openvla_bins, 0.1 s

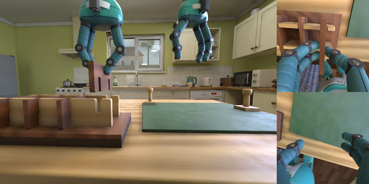R 154 -108 316, 0 100 8, 94 -3 35, 74, tips 0 -46 145, 12 45 146, -12 45 147. L -81 -54 241, -1 100 8, 100 2 -3, 3, tips 0 10 145, 12 -11 146, -12 -11 146. Base. Head -21 4. Camera 110, 0 -100 -8

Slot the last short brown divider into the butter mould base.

128 128 128 128 128 128 150 128 128 128 128 128 128 128 128 128 128 129 128 128 128 128 0 128 128 128 128 128 128 128 128 128 128 128 128 128 128
